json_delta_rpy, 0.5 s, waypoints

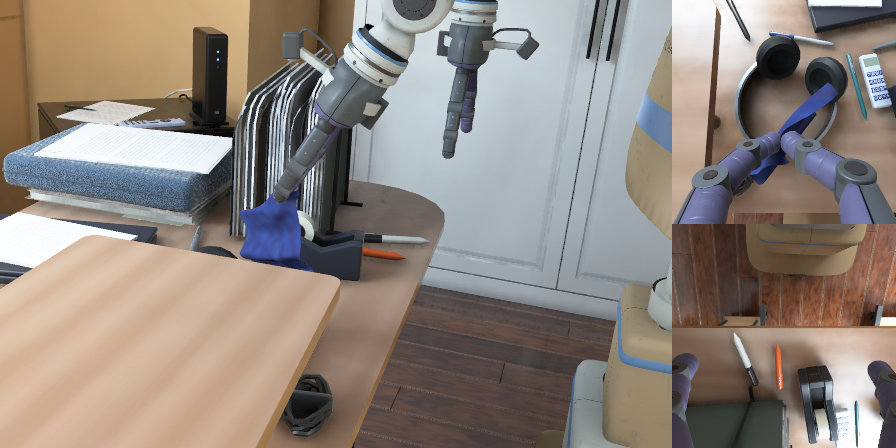R 339 -72 951, 0 0 -100, 0 100 0, 126, tips 0 -74 146, 0 74 147. L 467 244 950, 49 3 -87, 6 -100 0, 0, tips 0 6 148, 0 -9 149. Camera 192 1032 1222, 25 -90 -35, -95 -29 7

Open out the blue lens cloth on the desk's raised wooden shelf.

{"right": {"position": {"x": 0.0, "y": -0.2, "z": 0.0}, "rotation": {"roll": 0.1, "pitch": -0.1, "yaw": 0.0}}, "left": {"position": {"x": 8.4, "y": 34.8, "z": -0.2}, "rotation": {"roll": 0.0, "pitch": -0.1, "yaw": 10.8}, "thumb": {"thumb_x": 0.0, "thumb_y": -5.8, "thumb_z": -2.4}, "index": {"index_x": 0.0, "index_y": 9.4, "index_z": -4.1}}}
